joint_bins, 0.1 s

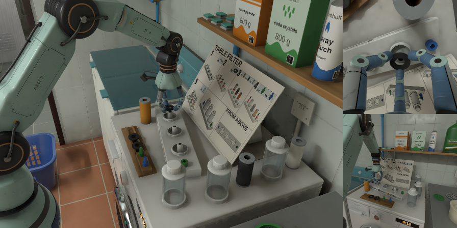R joints -22 25 86 -4 59 -6, 488 196 87, -1 0 -100, 87 50 -1, 33, tips 0 -24 146, 22 13 146, -22 13 146. Torso joints 205. Base. Camera 169 -694 659, 29 79 -54, 94 -35 0

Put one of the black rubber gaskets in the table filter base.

128 129 127 128 128 128 33 128 128 128 128 128 128 128 128 128 128 128 128 128
